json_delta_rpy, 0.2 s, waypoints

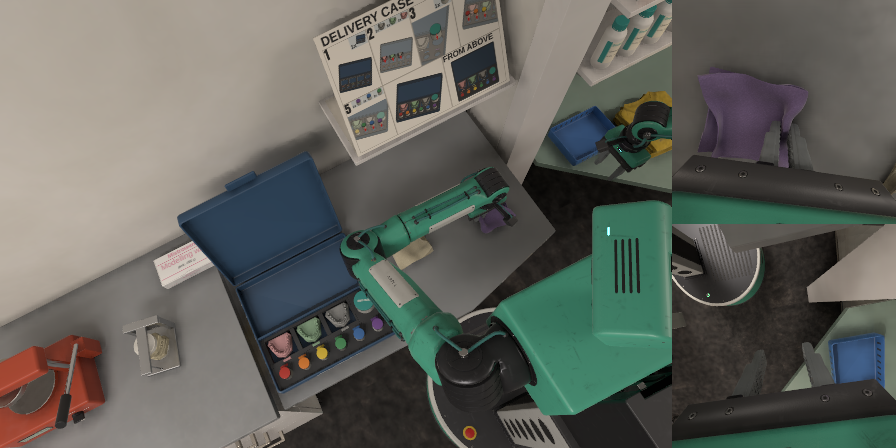R 376 -406 110, 0 14 -99, 100 0 0, 46. L 448 -68 18, 2 0 -100, 0 100 0, 11. Base. Camera 56 383 1365, 39 -5 -92, -43 -89 -14

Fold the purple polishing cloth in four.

{"right": {"position": {"x": -0.1, "y": 0.6, "z": -0.1}}, "left": {"position": {"x": 1.3, "y": 2.7, "z": 60.2}, "rotation": {"roll": 0.0, "pitch": -0.1, "yaw": 0.0}, "grip": 0.05}, "base": {"forward": 0.1, "left": -0.3, "turn_left": 0.0}}
